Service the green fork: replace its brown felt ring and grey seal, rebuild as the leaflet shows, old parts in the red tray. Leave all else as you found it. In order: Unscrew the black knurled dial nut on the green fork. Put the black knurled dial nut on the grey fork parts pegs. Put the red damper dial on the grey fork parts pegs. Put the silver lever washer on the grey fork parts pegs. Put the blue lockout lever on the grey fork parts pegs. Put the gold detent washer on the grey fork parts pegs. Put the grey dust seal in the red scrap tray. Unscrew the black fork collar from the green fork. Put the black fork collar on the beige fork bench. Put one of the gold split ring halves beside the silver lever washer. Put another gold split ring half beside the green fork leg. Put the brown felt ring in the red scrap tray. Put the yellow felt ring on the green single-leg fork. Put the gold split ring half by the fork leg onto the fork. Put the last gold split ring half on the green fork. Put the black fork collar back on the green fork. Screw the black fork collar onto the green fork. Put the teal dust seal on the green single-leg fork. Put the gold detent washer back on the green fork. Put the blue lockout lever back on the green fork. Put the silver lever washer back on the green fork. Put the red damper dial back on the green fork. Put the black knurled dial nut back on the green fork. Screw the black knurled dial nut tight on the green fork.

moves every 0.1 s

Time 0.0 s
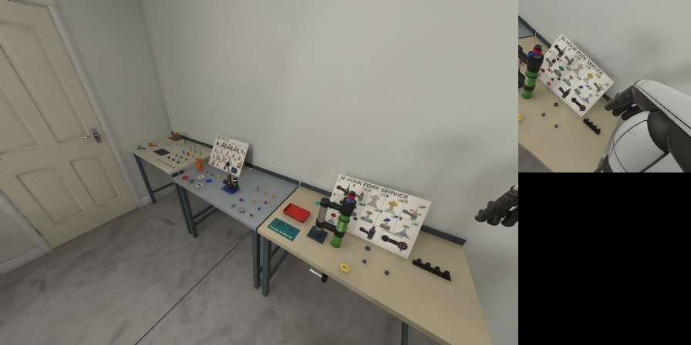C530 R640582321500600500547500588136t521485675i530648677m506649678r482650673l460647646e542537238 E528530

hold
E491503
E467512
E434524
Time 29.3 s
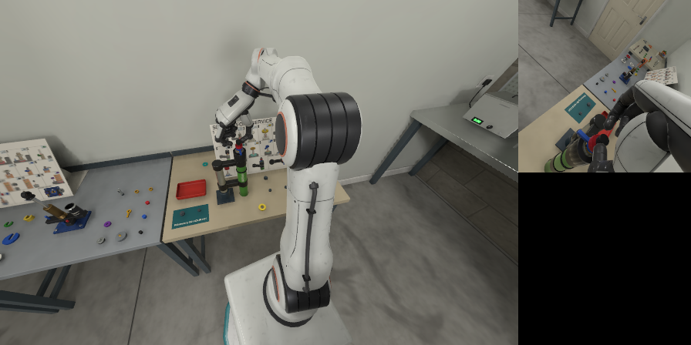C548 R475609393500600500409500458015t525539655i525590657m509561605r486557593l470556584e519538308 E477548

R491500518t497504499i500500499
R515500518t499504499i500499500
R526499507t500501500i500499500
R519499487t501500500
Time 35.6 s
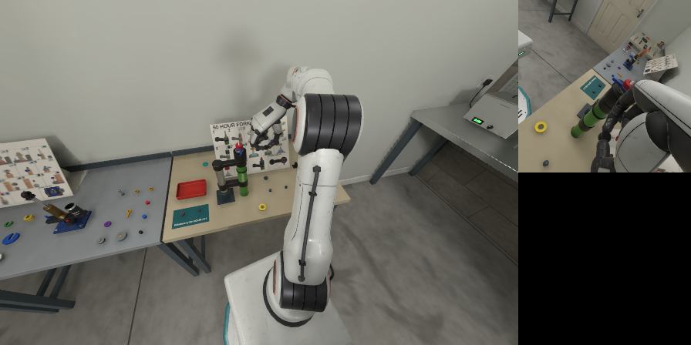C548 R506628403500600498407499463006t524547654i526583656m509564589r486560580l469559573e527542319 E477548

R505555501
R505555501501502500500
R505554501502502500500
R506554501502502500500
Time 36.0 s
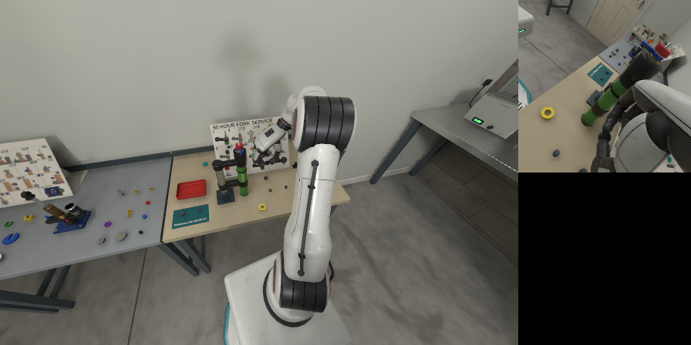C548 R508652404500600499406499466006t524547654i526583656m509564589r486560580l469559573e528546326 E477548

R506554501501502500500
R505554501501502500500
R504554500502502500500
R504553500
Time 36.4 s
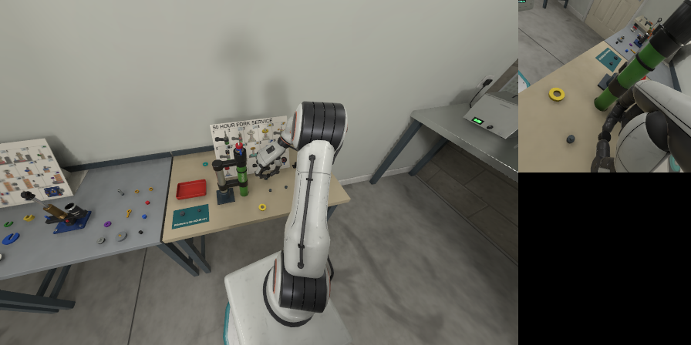C548 R510676404500600498405500469006t524547654i526583656m509564589r486560580l469559573e530553335 E477548

R504549500502501500500
R502538500
R501523499
R500510499
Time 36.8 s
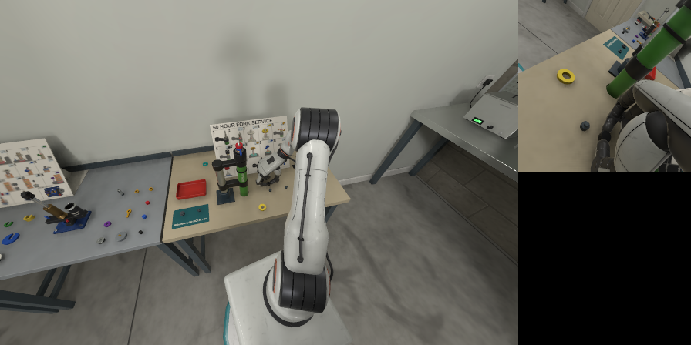C548 R511691404500600499405500470006t524547654i526583656m509564589r486560580l469559573e531560342 E477548

R500502499
hold
hold
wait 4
R499499499
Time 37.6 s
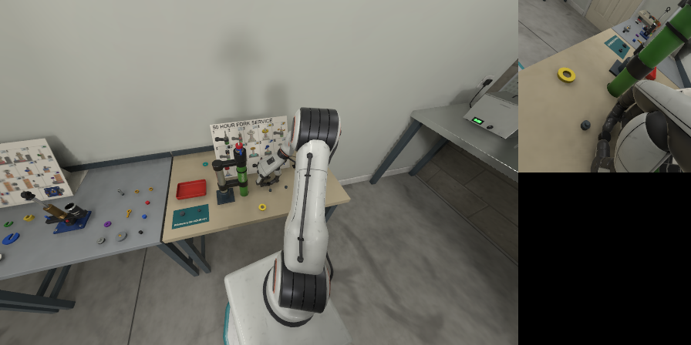C548 R511691405500600500405500470006t524547654i526583656m509564589r486560580l469559573e531560342 E477548

hold
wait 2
R501500499
R501501499
R500501499
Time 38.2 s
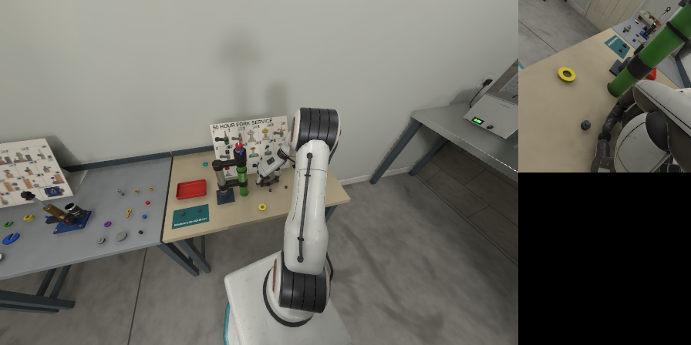C548 R511692405500600500405500470006t524547654i526583656m509564589r486560580l469559573e531560342 E477548

R500501499
R500501499
R500501499
hold
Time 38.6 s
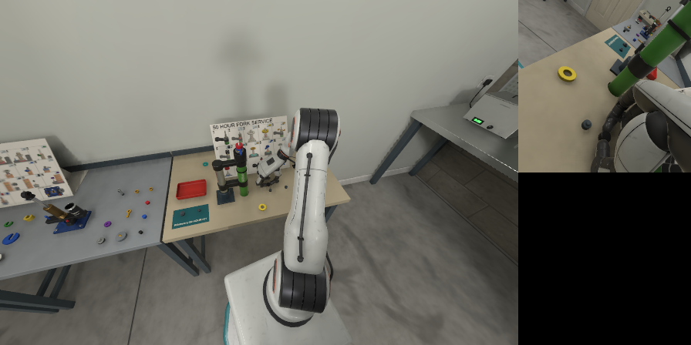C548 R511692405500600500405500470006t524547654i526583656m509564589r486560580l469559573e531560342 E477548

R500501499t501506498i501496499r500501499
hold
R500499499
hold
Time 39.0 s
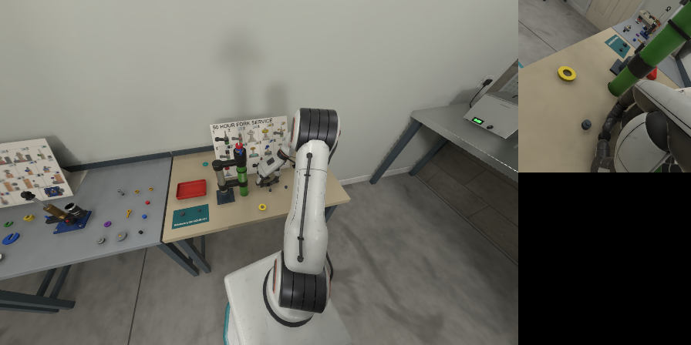C548 R511692405500600500405500470006t524547654i526583656m509564589r486561579l469559572e531560342 E477548

hold
hold
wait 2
Rt501504498i500497499
Rt500501500i500499500
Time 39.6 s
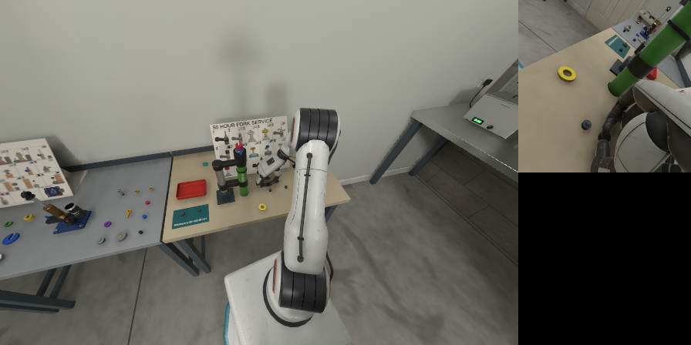C548 R511692405500600500405500470006t524547654i526583656m509564589r486561579l469559572e531560342 E477548

R500499499t500499500i500501500
Rt500499500i500502500
Rt500498500i500502500
Rt500498500i500503500
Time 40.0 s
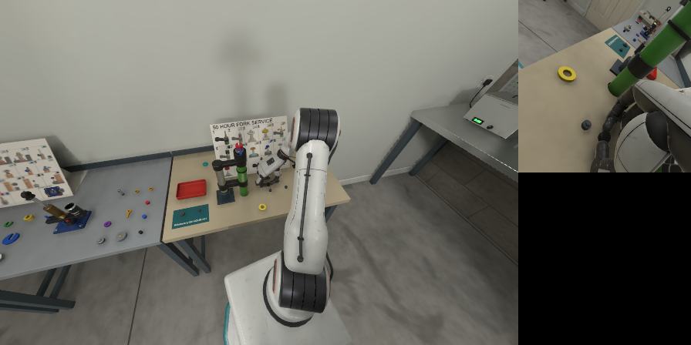C548 R511692404500600500405500470009t524544654i526585656m509564589r486561579l469559572e531560342 E477548

Rt500493500i499509500m500499504r500499502l500499502
Ri498511500m500498509r500495505l501496504
Rt500496500i498510500m500498510r500497508l501498507
Ri498506500m500500508r500499505l501499504
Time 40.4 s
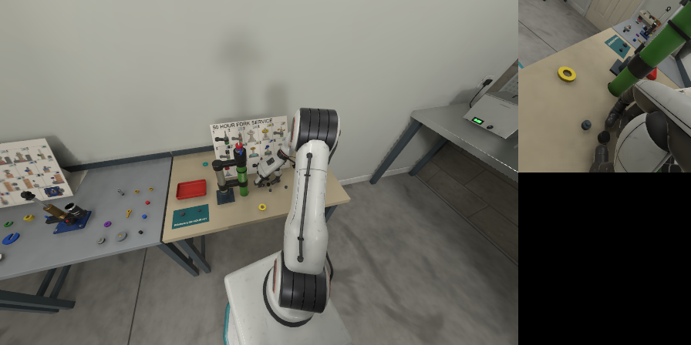C548 R511692404500600500405500470020t524538654i524597656m509562599r486557586l469556578e531560342 E477548

Rm500500506r500500503l501500502
Ri499501501m500500504r500500503l500500502
R501495499m500500503
R501485499i499499501r500500503l500500502
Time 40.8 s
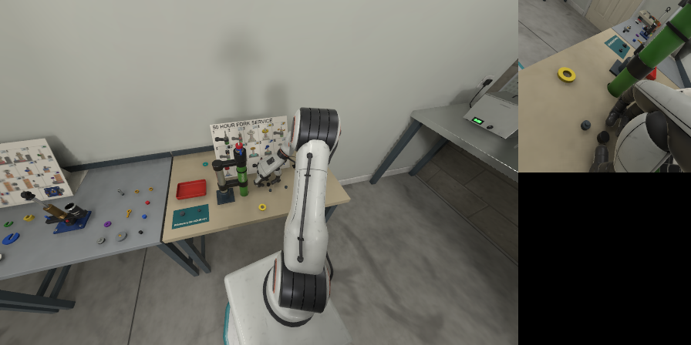C548 R511691404500600500405500470021t524538654i523599657m509562605r486557590l469556581e531560342 E477548

R500472499500501500500i500497500r500500503l501500502
R498459498500503500500i500496499r500500503l501500502
R497451497500505500500l501500502
R496447498500507500500i500499500l500500502
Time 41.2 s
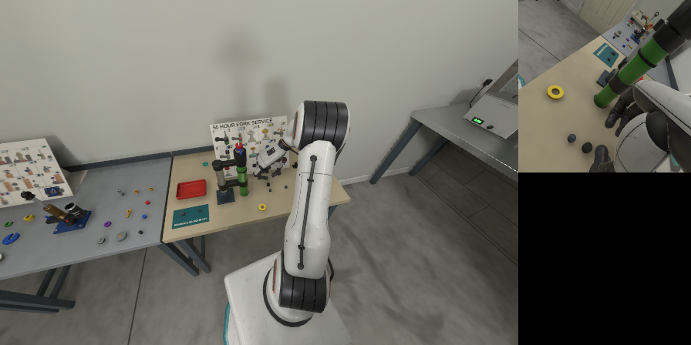C548 R510672404500600501403500475019t524538654i524595656m509562605r486557593l470556583e530552333 E477548

R495447498499508500500r500500501
R494448497499508500500
R494448497499508500500
R495447497499508501500
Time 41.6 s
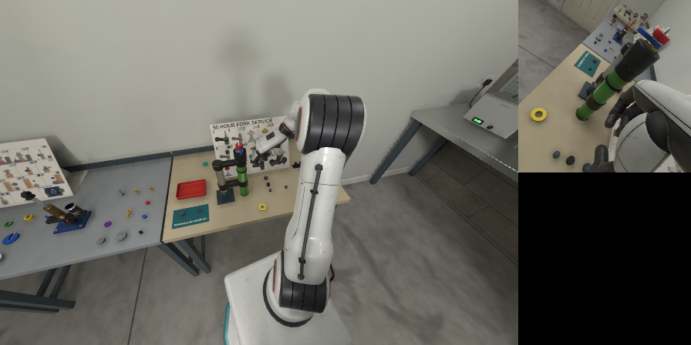C548 R508650403500600500401500487019t524538654i524595657m509562605r486557594l469556584e529543321 E477548

R495447497499507501500
R495448497499507500500
R494447497500506500500
R495448497500503500500
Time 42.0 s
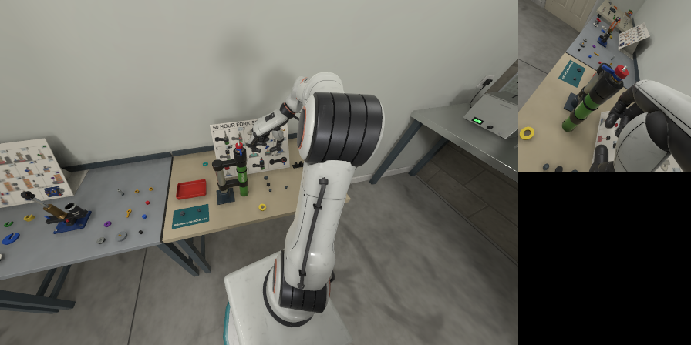C548 R506627402500600501400500497019t524538654i524595657m509562605r486557594l469556584e527538310 E477548

R493449497
R489451496
R484457493
R476465490
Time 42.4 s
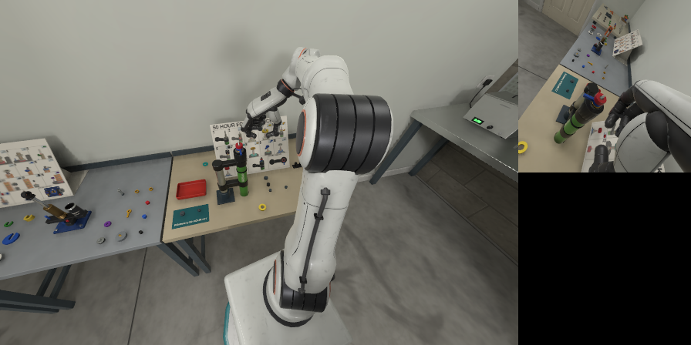C548 R500607400500600501400500497019t524538654i524595657m509562605r486557594l469556584e525536304 E477548

R468476487
R460489484
R458500483
R465510486
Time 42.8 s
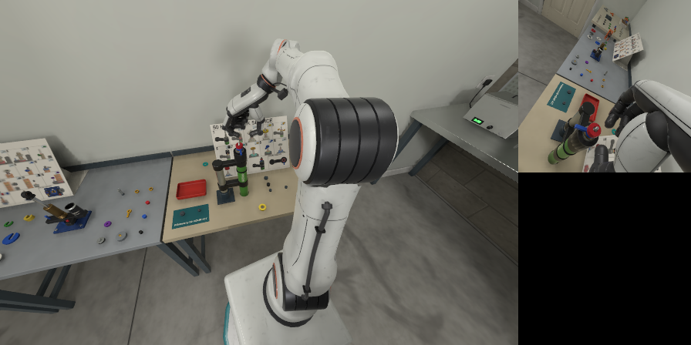C548 R483603394501600500400501497019t524538654i524595657m509562605r486557594l469556584e522534298 E477548

R477517490
R489521495
R498521499
R501516500
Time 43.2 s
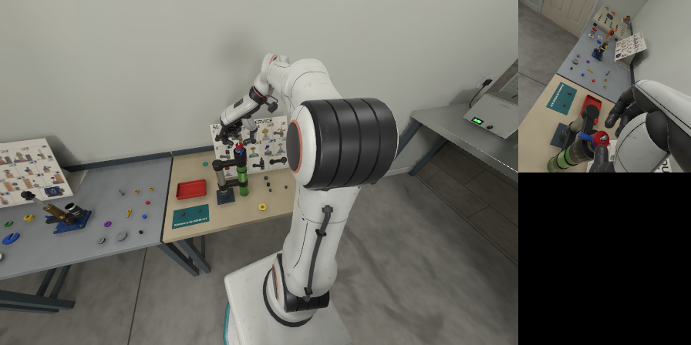C548 R479612392501600500400501497019t524538654i524595657m509562605r486557594l469556584e521534297 E477548

R501509499
R501503499
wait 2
Rt500501500i500499500
Rt501505500i501495500
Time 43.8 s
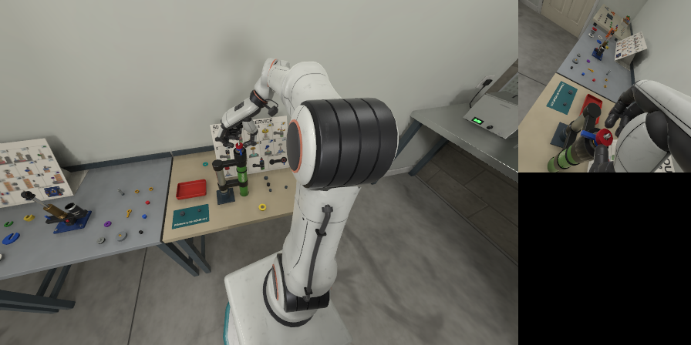C548 R479613392500600500400500497019t524538654i524595657m509562605r486557594l469556584e522534297 E477548

hold
Rt500503500i500495500
Rt499497500i500495500
Rt500497500i501495500
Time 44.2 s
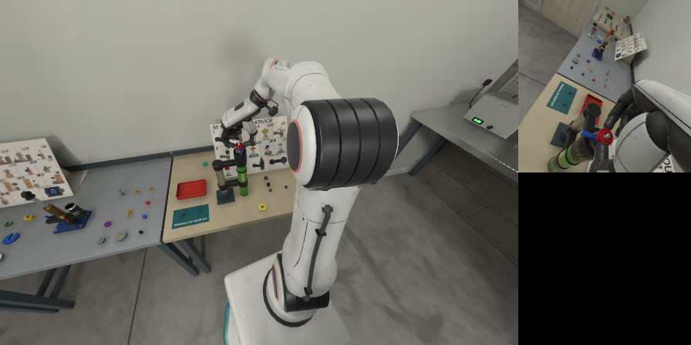C548 R479613392500600500400500497013t524541655i525589657m509562605r486557594l469556584e522534297 E477548

Rt500500499i500499499r500500499
Rt500503499i500498498m500500496r500500496l501500497
Rt500502500i500499499
Rt500503500i500497499m500500495r500500496l501501496
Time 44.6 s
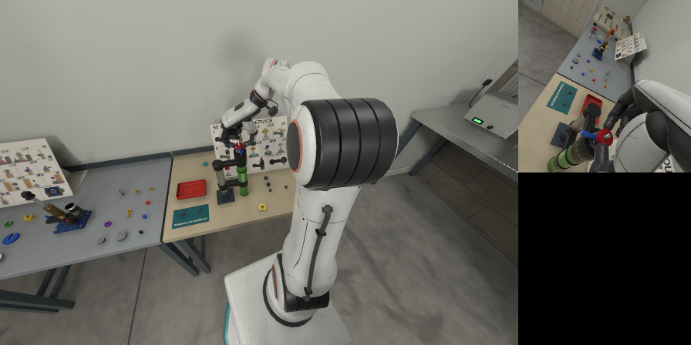C548 R479614392500600500400500497013t524541654i525588656m509562601r486557590l470556582e522534297 E477548

Rm500500495r500501496l500501497
Rl500501497
Rt500503499m500500497r500501497l500500498
Rl500500498
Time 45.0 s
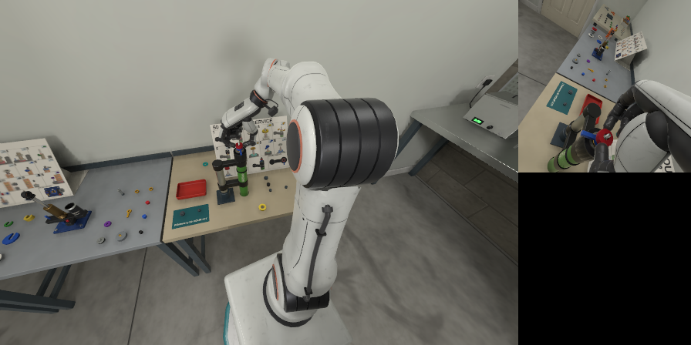C548 R479614392500600500400500497012t524541654i525588656m509562596r486558586l470557578e522534297 E477548

Ri501497499m500500498r499501498
hold
Rt501503499r500501499l501500499
Ri500496499m500501499r500501499
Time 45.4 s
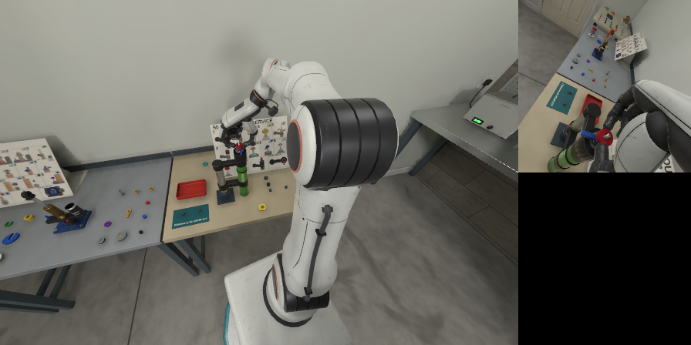C548 R479614392500600500400500497012t524542654i525588656m509562595r486559584l469557577e522534297 E477548

Rt500504499r500501498l501501499
Rm500500499l500501499
Rm500500499
R501496500m500500498l500500499
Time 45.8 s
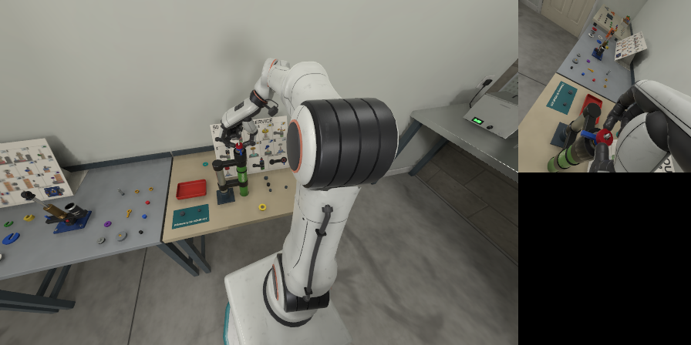C548 R479613392500600500400500497012t524542654i525588657m509563593r486560583l469558575e522534297 E477548

R501490499r500501499
R501484499r500501498l501500499
R500479499m500501499
R500476500l500501499
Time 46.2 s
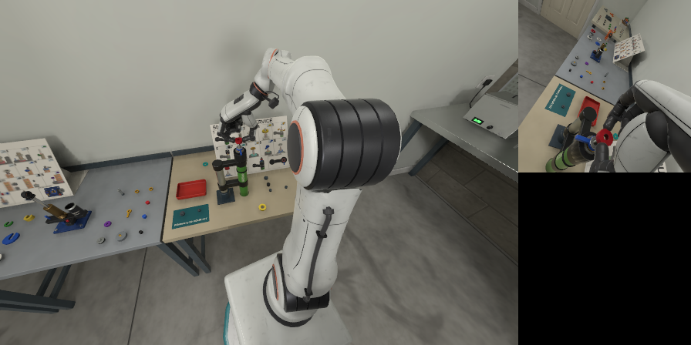C548 R479606392500600500400500497013t524542654i525588657m509564592r486560581l469558574e522534296 E477548

R501477499m500500499
R508477499t501504499i501495498m500500499r499501499
R518478499m500500498l501500499
R529488499t501505498r500501498
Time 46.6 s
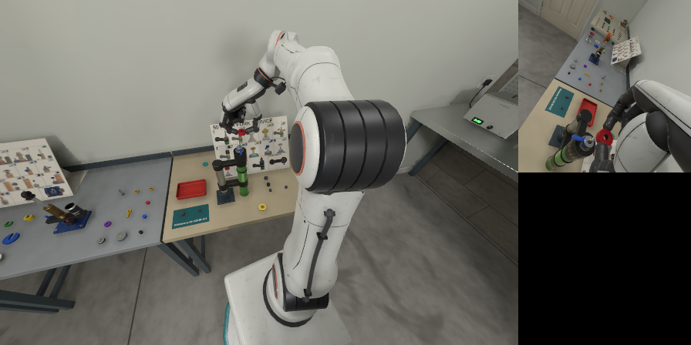C548 R484597392500600501400500497013t525542654i525587657m509564590r485561581l469559573e522534295 E477548

R538503498
R541521498l500500499
R538535498
R534545499t500505499
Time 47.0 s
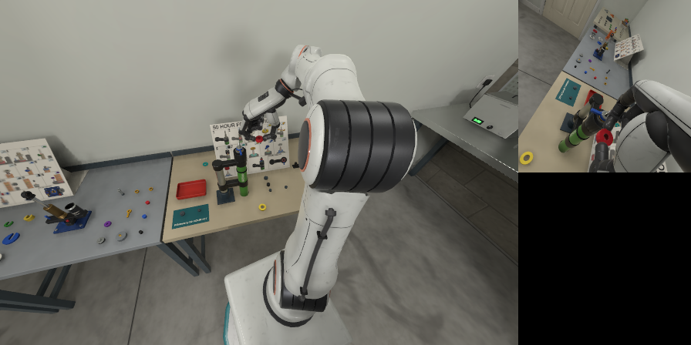C548 R500607391499600500400499497012t525542654i525587657m509564589r486561579l469559572e524534295 E477548

R529547499
R528549499
R527548499
R527548498
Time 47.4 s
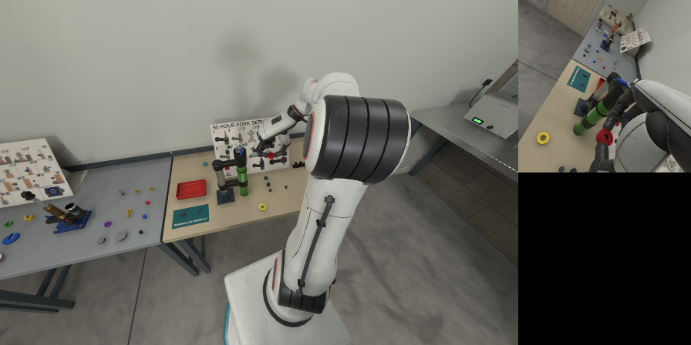C548 R512629391499600500400499497012t524542654i525587657m509564589r486561579l469559572e527535300 E477548

R527548498
R527548498
R526547499
R526547499
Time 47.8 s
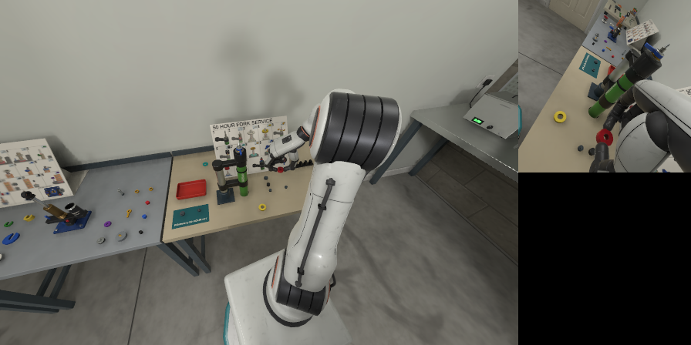C548 R524650391499600499400499497012t524542654i525587657m509564589r486561579l469559572e532538308 E477548

R527547498
R527547498
R526548498
R524548498
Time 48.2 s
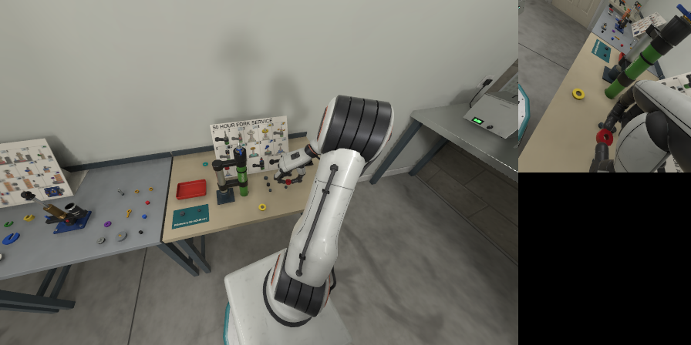C548 R536672390499600499400499497012t524542654i525587657m509564589r486561579l469559572e539544319 E477548

R523548499
R517543499
R508535499
R503524499
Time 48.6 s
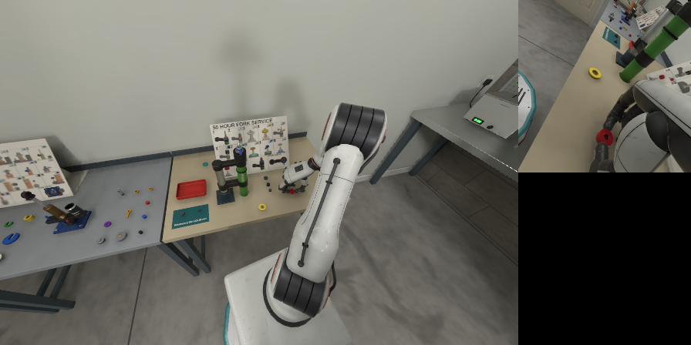C548 R542690390499600499400499497012t524542654i525587657m509564589r486561579l469559572e546552329 E477548

R500512500
R499504500
hold
R500500499
hold
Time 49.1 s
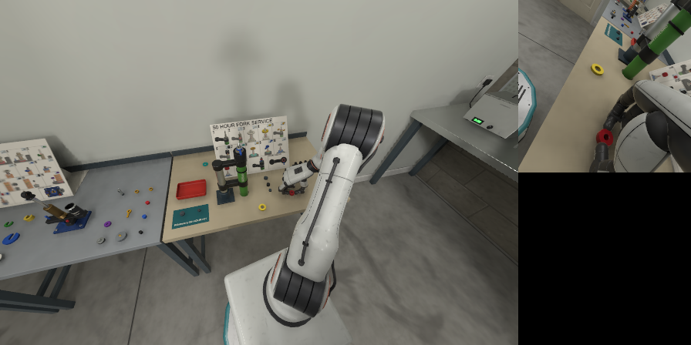C548 R542692390500600500400500497012t524542654i525587656m509564589r486561579l469559572e546554331 E477548

Rt500505498
Rt500502499i500498499
Rt500499500i500501500
Rt500499500
Rt500499500i500502500
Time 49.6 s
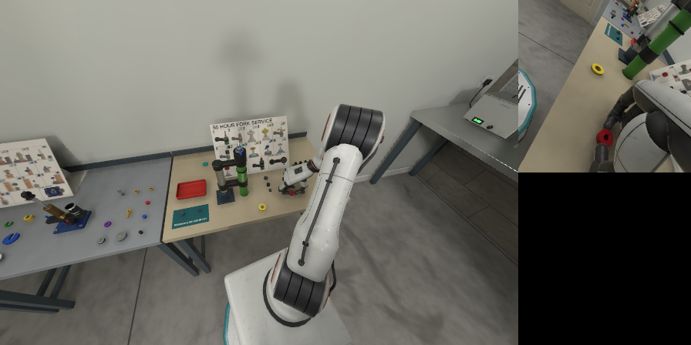C548 R542692390500600500400500497014t524540655i525588656m509564589r486561579l469559572e546554331 E477548

Rt500498500i500503500
Rt500496500i499504501
Rt500497500i499504501
Rt500499500i499504501
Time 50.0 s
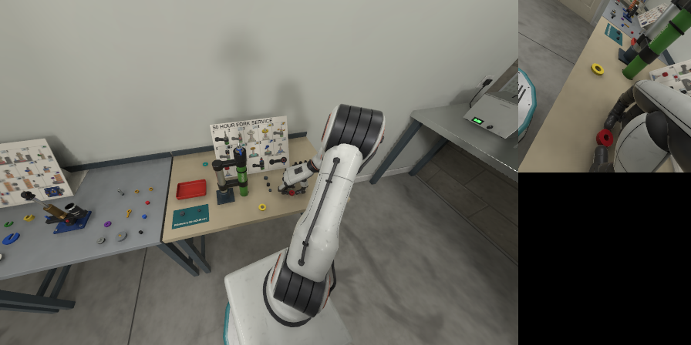C548 R542692390500600500400500497019t524537655i525591656m509564589r486561579l469559572e546554331 E477548

Rt500501500
Ri500503501
hold
R499499500
R499491499
R500480499
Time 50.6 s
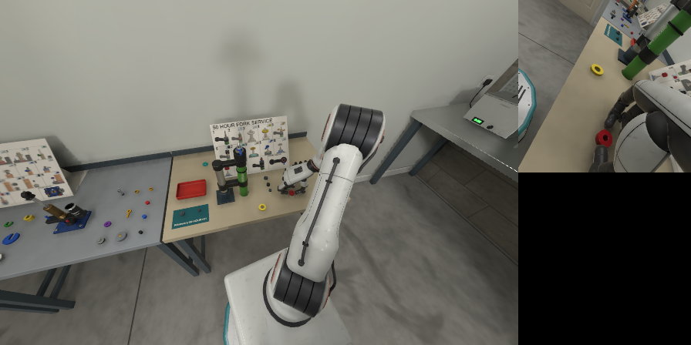C548 R541691390500600500400499497020t524538655i525594657m509564589r486561579l469559572e546553330 E477548

R497466499m500499506r500498505l501498504
R493455500t500501500m500498510l501498505
R488448500m500498510r500497509l501498508
R485448499m500500508r500499506
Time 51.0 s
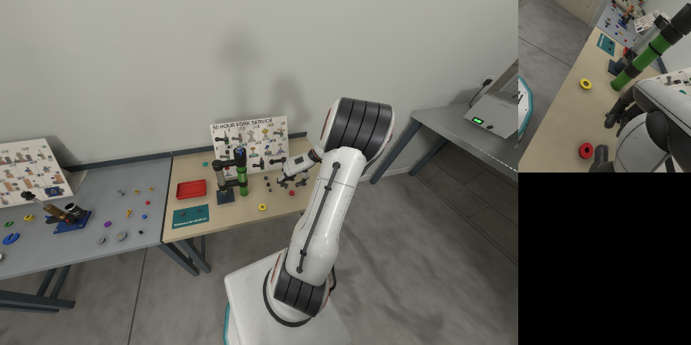C548 R539673390500600501400500497018t524539655i524594657m509561599r486559586l469557578e541545321 E477548

R484449499m500500506r500500505l500500504
R483448500r500500503l500500502
R483448500r500500503l500500502
R483449500r500499502l501500502
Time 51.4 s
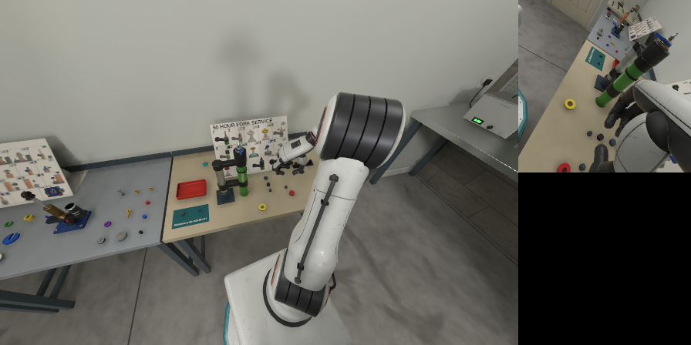C548 R532650390500600501400500497018t524539655i524594657m509561605r486558592l469556582e534539309 E477548

R483449500r500499502
R483449500l501499501
R483448500
R483448500
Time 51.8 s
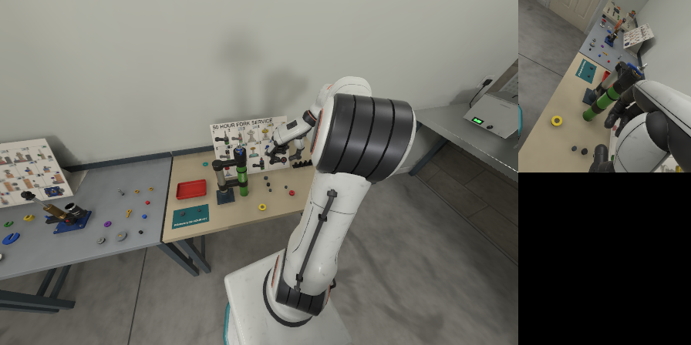C548 R525628391500600501400500497018t524539655i524594657m509561605r486557593l470556584e530535301 E477548

R481451500
R478453500
R471461500
R464468501
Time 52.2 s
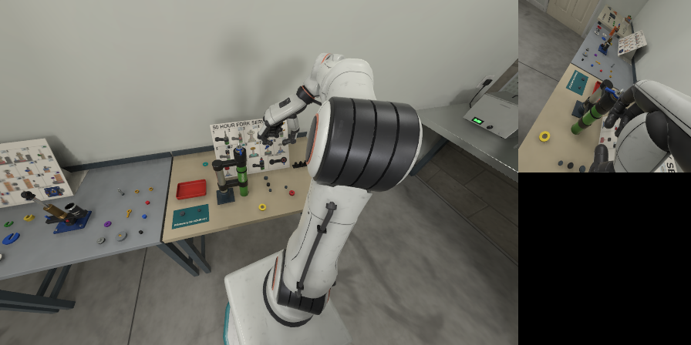C548 R515608391500600501400500497018t524539655i524594657m509561605r486557594l470555584e527534296 E477548

R456479501
R451488500
R448495500
R447500501
